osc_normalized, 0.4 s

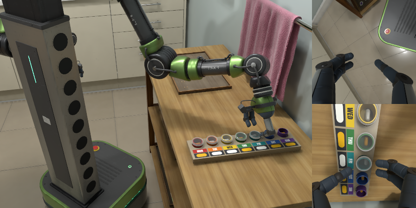R 130 -775 809, 4 4 -100, 59 80 6, 48, tips 0 -33 130, 12 32 131, -12 32 131. L 188 236 688, 34 5 -94, -93 -14 -34, 49, tips 0 34 146, 12 -33 147, -12 -33 147. Base. Camera -733 -982 1482, 67 49 -55, 58 -81 -3

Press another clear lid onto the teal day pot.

[0.023, 0.060, 0.048, -0.056, 0.040, 0.000, -0.05, 0.000, -0.041, 0.052, 0.000, 0.034, 0.053, 0.000, 0.041, 0.053, 0.000, 0.000, 0.000, 0.000, 0.000, 0.000, 0.22, 0.000, 0.000, 0.000, 0.000, 0.000, 0.000, 0.000, 0.000, 0.000, 0.000, 0.000, 0.000]
